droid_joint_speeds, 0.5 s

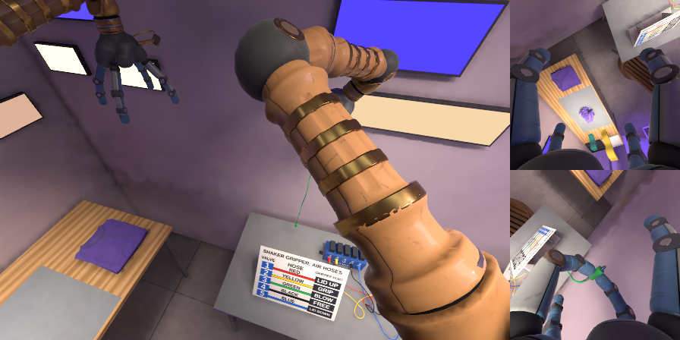R joints -34 113 103 97 -86 -95 -38, 761 -213 837, 19 50 -84, 93 -36 0, 9, tips 0 -13 162, 116 0 176, 0 15 162, -116 0 177. L joints 46 107 -78 77 -76 105 -56, 765 337 967, 0 0 -100, 0 -100 0, 195, tips 0 110 179, 110 0 179, 0 -110 179, -110 0 179. Torso joints 823. Base. Camera 123 0 1272, 72 -3 -70, -4 -100 0

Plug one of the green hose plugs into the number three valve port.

[0.00, 0.00, 0.00, 0.00, 0.00, 0.00, 0.00, 1.00, 0.000, 0.000, 0.000, 0.000, 0.000, 0.000, 0.000, 0.000, 0.000, 0.000, 0.000, 0.000, 0.00, 0.00, 0.00, 0.00, 0.00, 0.00, 0.00, 0.00, 0.000, 0.000, 0.000, 0.000, 0.000, 0.000, 0.000, 0.000, 0.000, 0.000, 0.000, 0.000, 0.000, 0.000, 0.000, 0.000]
